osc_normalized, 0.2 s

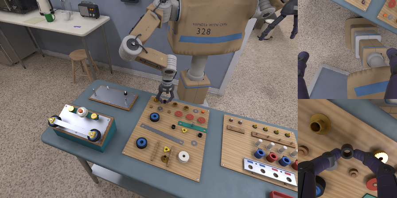R 226 -266 920, 0 0 -100, 1 100 0, 16, tips 0 -17 145, 0 16 146. L 282 201 1341, 0 0 -100, 0 -100 0, 126, tips 0 75 146, 0 -74 147. Base. Camera 915 -449 1653, -70 8 -71, 11 99 0

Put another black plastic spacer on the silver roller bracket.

[-0.025, -0.044, 0.112, 0.000, 0.000, 0.000, 0.98, 0.000, 0.000, 0.000, 0.000, 0.000, 0.000, 0.000, 0.000, 0.000, 0.000, 0.000, 0.000, -1.00, 0.000, 0.000, 0.000, 0.000, 0.000, 0.000, 0.000, 0.000, 0.000]
